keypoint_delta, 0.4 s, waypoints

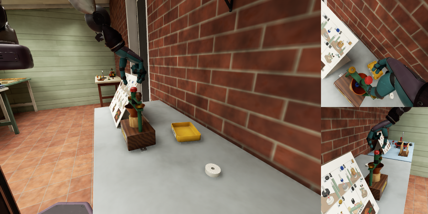R -118 77 605, 0 100 0, 79 0 62, 46, tips 15 16 124, 24 78 125, 6 77 125, -10 40 66, -21 39 59. Base. Camera 348, 0 31 95, 100 2 0

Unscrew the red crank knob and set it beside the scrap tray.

R501519500497500497504500503t500500500i500500500m500500500r500500500l499500500 B500500500
